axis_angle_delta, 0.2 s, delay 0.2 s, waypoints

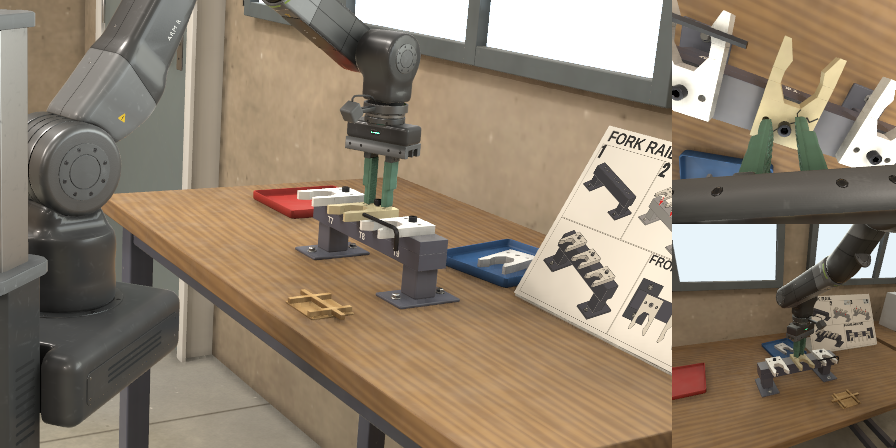R 492 -319 128, -1 0 -100, 31 95 0, 21. Base. Camera -1190 -716 529, 93 26 -25, 28 -96 6

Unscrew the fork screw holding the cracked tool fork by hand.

position: 0.0 0.0 0.1; rotation: -0.31 -0.23 0.92 0.4; gripper: 0.0
